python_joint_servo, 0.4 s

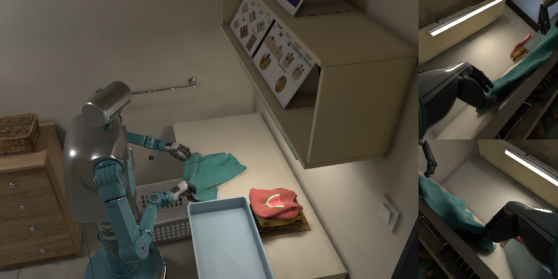R joints 19 40 -66 126 -55 -51 82, 429 -66 39, 67 25 -70, 65 24 72, 0, tips 13 38 126, 18 49 125, 5 49 126. L joints -16 42 -11 122 -10 -1 42, 439 211 31, 64 -34 -69, -61 32 -72, 20, tips 15 -29 124, 21 -65 126, 4 -65 126. Torso joints 261. Base. Camera 270 -1426 1378, 15 79 -60, 98 -21 -3
right.servo_j([0.340, 0.699, -1.157, 2.203, -0.958, -0.898, 1.430])
right.gripper.move(0.000)
right.move_thumb(0.013, 0.038, 0.126)
right.move_index(0.018, 0.049, 0.125)
right.move_middle(0.005, 0.049, 0.126)
left.servo_j([-0.271, 0.740, -0.190, 2.124, -0.183, -0.022, 0.737])
left.gripper.move(0.020)
left.move_thumb(0.015, -0.029, 0.124)
left.move_index(0.021, -0.065, 0.126)
left.move_middle(0.004, -0.065, 0.126)
torso.move(0.261)
base.move(0.000, 0.000, 0.000)

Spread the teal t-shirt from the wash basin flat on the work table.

right.servo_j([0.340, 0.700, -1.157, 2.203, -0.957, -0.898, 1.429])
right.move_thumb(0.017, 0.061, 0.117)
right.move_index(0.020, 0.037, 0.120)
right.move_middle(0.005, 0.043, 0.122)
left.servo_j([-0.268, 0.746, -0.191, 2.118, -0.179, -0.015, 0.739])
left.gripper.move(0.021)
left.move_thumb(0.015, -0.028, 0.124)
left.move_middle(0.004, -0.064, 0.125)
